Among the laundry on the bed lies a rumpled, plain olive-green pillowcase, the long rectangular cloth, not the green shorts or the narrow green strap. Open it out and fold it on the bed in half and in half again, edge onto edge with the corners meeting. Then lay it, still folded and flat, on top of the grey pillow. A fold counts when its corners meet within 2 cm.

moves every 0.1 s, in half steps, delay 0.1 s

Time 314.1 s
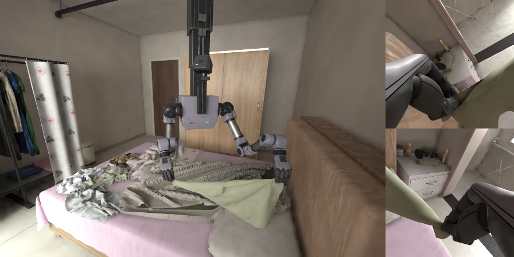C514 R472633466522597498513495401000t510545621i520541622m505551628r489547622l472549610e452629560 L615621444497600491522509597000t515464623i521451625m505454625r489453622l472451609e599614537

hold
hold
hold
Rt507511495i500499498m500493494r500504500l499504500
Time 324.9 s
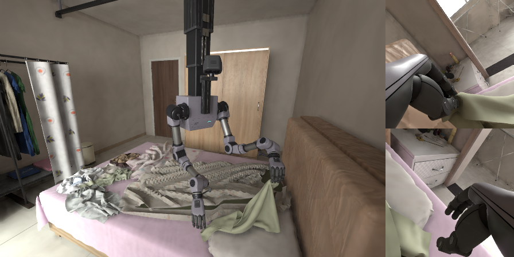C514 R517694446513599498496499400044t515518624i523576626m505577625r487577622l465578609e476629542 L619631460493594466521535591000t515464623i521451625m505454625r489453622l472451609e579618555

R504554490502518504500
R504550494502516506500
R506544498502512506500
R506538498502508506500
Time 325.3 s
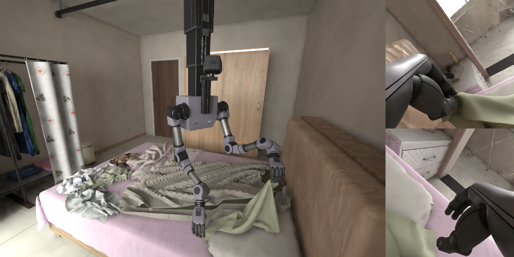C514 R518706443510599498482500402043t515518625i523576626m505576625r487576622l466577609e480629534 L619631460493594466521535591000t515464623i521451625m505454625r489453622l472451609e579618555

R506534500502508504500
R506532500502508504500
R506530500502506506500
R506530498502506506500
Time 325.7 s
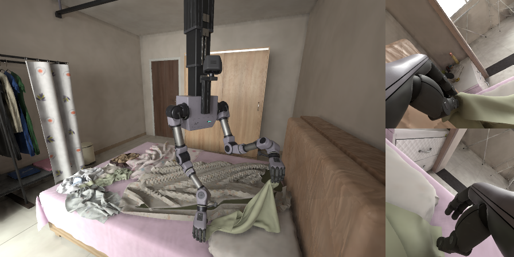C514 R519714443506600499476501403043t515518625i523576626m505576625r487576622l466577609e484629529 L619631460493594466521535591000t515464623i521451625m505454625r489453622l472451609e580618555

R506526500502506504500
R502516500
hold
hold
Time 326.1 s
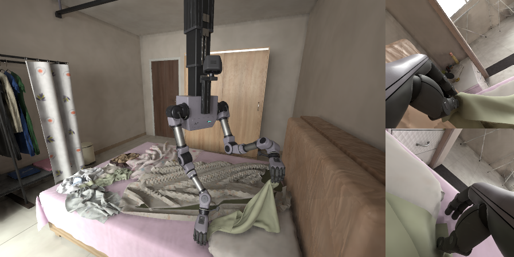C514 R520720443503600500473501404043t515518625i523576626m505576625r487576622l466577609e487628524 L619631460493594466521535591000t515464623i521451625m505454625r489453622l472451609e580618555

hold
hold
R500502500
R500506500
R500508500
